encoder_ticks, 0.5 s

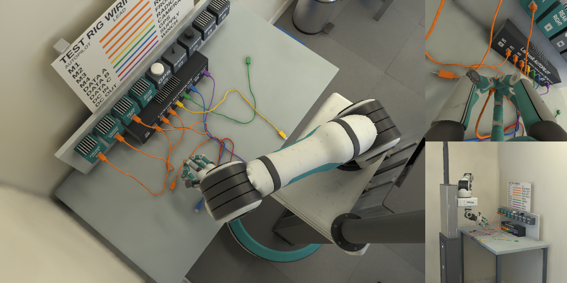R joints -63 72 122 63 -67 118, 411 243 937, 88 -8 -47, -20 -96 -21, 6, tips 0 -10 141, 7 -3 139, 6 8 140, -3 13 142, -12 -11 143. Torso joints 918. Base. Camera 192 420 2126, 16 -24 -96, -79 -61 2
1327,2865,3433,2760,1281,3385,6,0,-10,141,7,-3,139,6,8,140,-3,13,142,-12,-11,143,918,0,0,2048

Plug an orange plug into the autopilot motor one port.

1550,2865,3324,2541,1393,3316,0,0,1,132,-9,3,125,-6,-8,125,7,-10,123,10,5,123,918,0,0,2048
